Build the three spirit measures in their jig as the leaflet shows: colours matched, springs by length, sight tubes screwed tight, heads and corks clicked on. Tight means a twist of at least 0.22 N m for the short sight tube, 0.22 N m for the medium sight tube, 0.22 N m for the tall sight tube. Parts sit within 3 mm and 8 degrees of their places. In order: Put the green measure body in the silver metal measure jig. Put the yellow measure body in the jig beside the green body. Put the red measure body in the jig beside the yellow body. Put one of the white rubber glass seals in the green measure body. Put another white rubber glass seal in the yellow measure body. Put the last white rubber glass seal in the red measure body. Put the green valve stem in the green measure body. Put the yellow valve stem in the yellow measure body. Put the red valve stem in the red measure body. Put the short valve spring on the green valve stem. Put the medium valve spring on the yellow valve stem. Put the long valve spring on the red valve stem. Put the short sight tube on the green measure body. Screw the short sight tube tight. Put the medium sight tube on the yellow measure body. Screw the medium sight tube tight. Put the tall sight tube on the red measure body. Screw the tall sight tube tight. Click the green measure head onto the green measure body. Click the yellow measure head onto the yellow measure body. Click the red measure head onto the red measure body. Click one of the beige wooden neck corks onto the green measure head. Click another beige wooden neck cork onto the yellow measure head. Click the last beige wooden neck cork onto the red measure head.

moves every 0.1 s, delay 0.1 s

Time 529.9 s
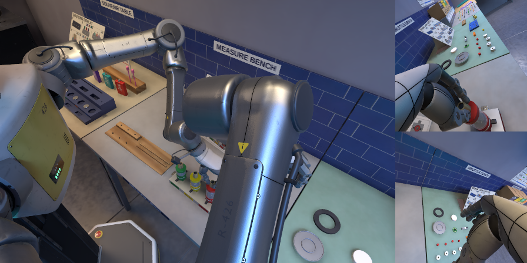C546 R535597316500600500599500516104t509490633i525612635m507613635r489613631e489582235 L517684366502600495407504536011t516465634i526440635m506436635r489454560e475588452

Lt499480493
Lt498480493
L498500500t498480493
L498502500t498480493
L499503500t498480493
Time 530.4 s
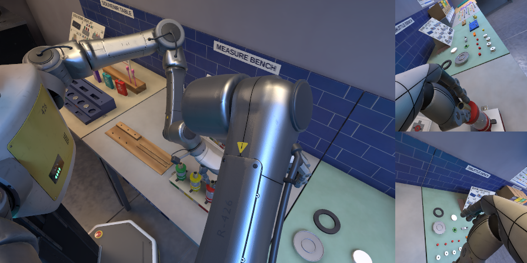C546 R535597316500600500599500516104t509490633i525612635m507613635r489613631e489582235 L517684366502600495407504536011t516465634i526440635m507436635r489454560e475588452

L499501501t498480493
Lt498480493
Lt498480493
Lt498480493
Lt499489497i498505498m500505498
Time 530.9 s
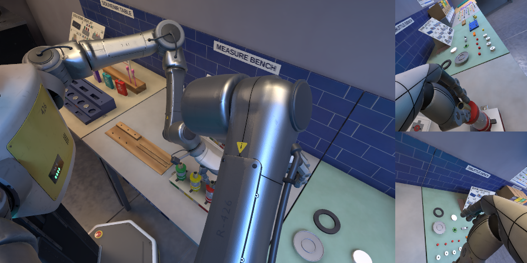C546 R535597316500600500599500516104t509490633i525612635m507613635r489613631e489582235 L517685366502600495407504536011t516465634i526440635m507436635r489454560e475589452

Lt500499500i500501500m500501500
Lt500501500i500499500m500499500
hold
Lt500500499i500499500m500499500
Lt500500499i500499500m500499500
Lt499504500i500495500m500495500
Lt499508501i500487500m500491500r500502505
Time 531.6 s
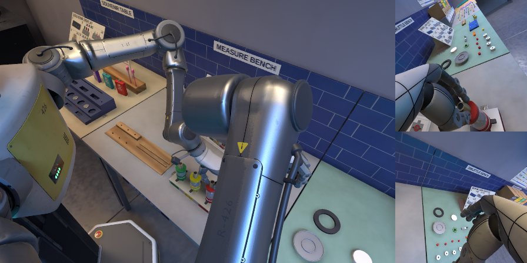C546 R535597316500600500599500516104t509490633i525612635m507613635r489613631e489582235 L517685366502600495407504536016t516468633i526437635m507434635r489454560e475589452

Lt498511500i500485500m500489500r500503507
Lt499506500i499490500m500493500r500502508
Lt500502500r500501506
Lt500499500r500500504
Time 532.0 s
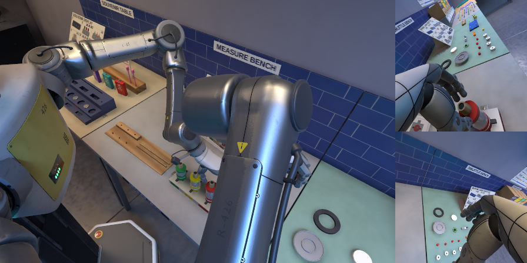C546 R535597316500600500599500516104t509490633i525612635m507613635r489613631e489582235 L517685366502600495407504536039t514478634i526423635m507423635r489457568e475589452

L499494500
L499484500
L496472500e498477501
L490464499e497468500
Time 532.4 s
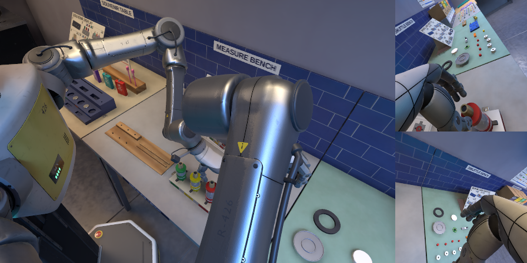C546 R535597316500600500599500516104t509490633i525612635m507613635r489613631e489582235 L517681366502600495407504536038t514477634i525422635m507422635r489457571e475587452

L482461498e495466501
L471462496e494469501
L467466495e494473501
L471473496e495479500
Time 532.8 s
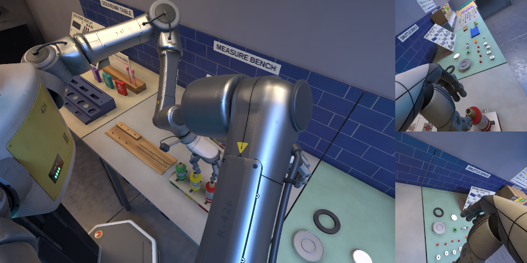C546 R535597316500600500599500516104t509490633i525612635m507613635r489613631e489582235 L508666364503600495407505536038t514477634i525422635m507422635r489457571e473574453

L480484497e497487500
L491493499
L497498500
hold
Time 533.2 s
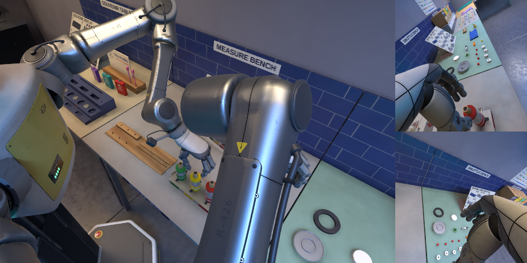C546 R534597316500600500599500516104t509490633i525612635m507613635r489613631e489582235 L502660363503600495407504536038t514477634i525422635m507422635r489457571e471568454

hold
hold
hold
hold
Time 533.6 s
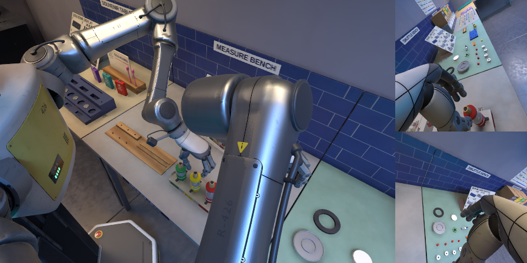C546 R535597316500600500599500516104t509490633i525612635m507613635r489613631e489582235 L502660363502600495407504536038t514477634i525422635m507422635r489457571e471568453

hold
hold
hold
hold
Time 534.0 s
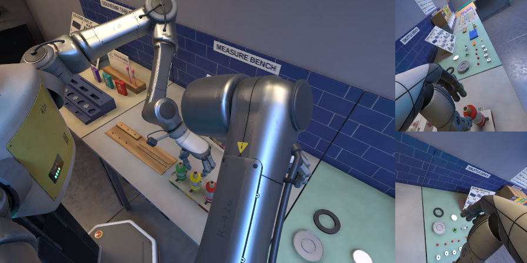C546 R535597316500600500599500516104t509490633i525612635m507613635r489613631e489582235 L502660363502600495407504536038t514477634i525422635m507422635r489457571e471568453

done
